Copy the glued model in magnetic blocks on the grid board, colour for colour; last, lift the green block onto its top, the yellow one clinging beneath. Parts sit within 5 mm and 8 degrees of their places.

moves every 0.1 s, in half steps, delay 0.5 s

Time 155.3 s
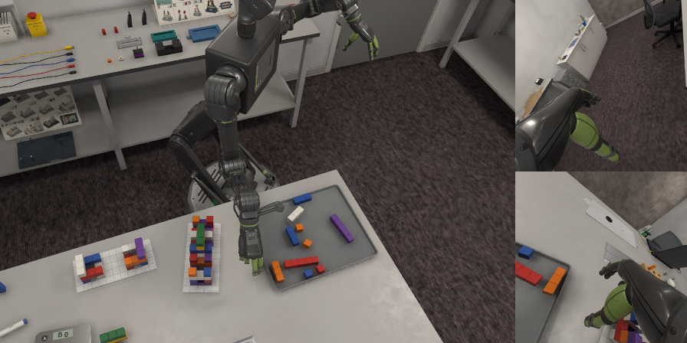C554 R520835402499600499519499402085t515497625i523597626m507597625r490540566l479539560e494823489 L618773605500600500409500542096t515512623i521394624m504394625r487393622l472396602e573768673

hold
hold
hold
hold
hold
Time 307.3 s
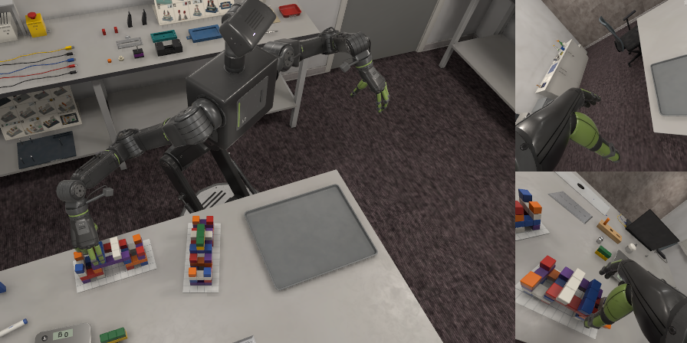C554 R388826404500600499534499406088t515495624i524598626m506598625r490541566l479540559e406797491 L616773534501600500421500561096t515512623i521394624m504394625r487393622l472396602e588768611

R502516499
hold
hold
hold
Rt500505500i500496500m500495500
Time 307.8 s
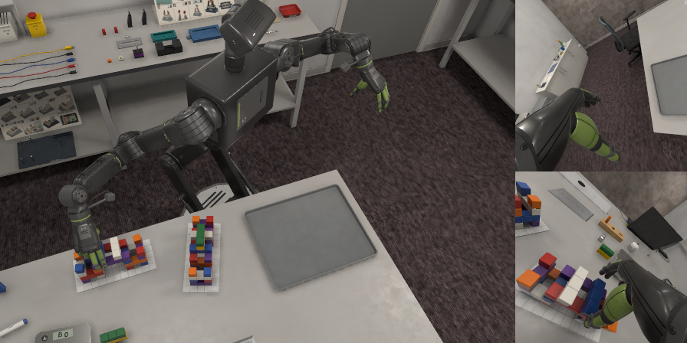C554 R388832403500600499534499406088t515495624i524598626m506598625r490541566l479540559e408799491 L616773534501600500421500561096t515512623i521394624m504394625r487393622l472396602e588768611

hold
Rt500504500i500496500m500495500
Rt500504500i500496500m500495500
Rt500504500m500495500
Rt500504500i500496500m500495500
Rt500499500i500497500m501500500
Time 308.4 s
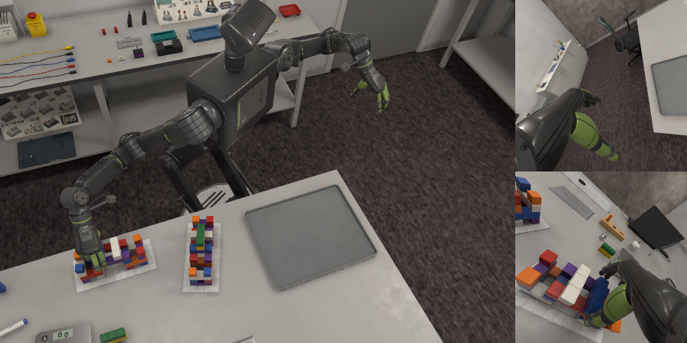C554 R388834403500600499534499406082t515498625i524595626m506595625r490541566l479540559e409800491 L616773534501600500421500561096t515512623i521394624m504394625r487393622l472396602e588768611

Ri500496500
Rt500507501i500499500m500497500
Rt501521500i499494500m499490499r500500497l500500498
Rt501533497i499488500m499485498
Rt502534496i499485500m500484497r500500497l501500497
Ri499484499m500483497r500500497
Rm500482497l501501498
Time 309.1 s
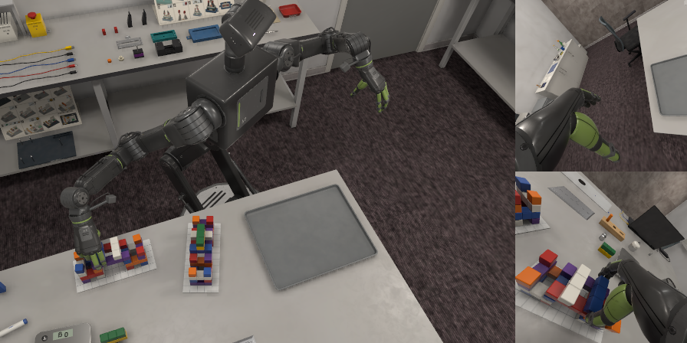C554 R388834403500600499534499406074t515501624i524589626m507590625r490541566l479540559e409800491 L616773534501600500421500561096t515512623i521394624m504394625r487393622l472396602e588768611

Rt501532496r500500497l500500498
Rl500500498
Rr499500497l500500498
R501498502500498500500
R499498506500496500500r500501498l500501498
R497498507
